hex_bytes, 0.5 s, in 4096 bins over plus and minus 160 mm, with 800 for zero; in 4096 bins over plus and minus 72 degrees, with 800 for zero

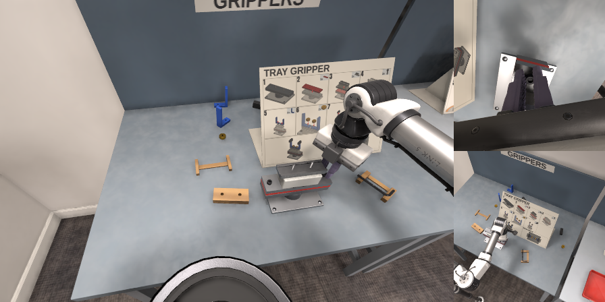R 267 443 333, 0 100 0, 60 0 -80, 12. Base. Camera 528, 0 74 68, 100 0 0

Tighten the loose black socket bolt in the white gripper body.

7EE8238007FF800B1DFFF800800800
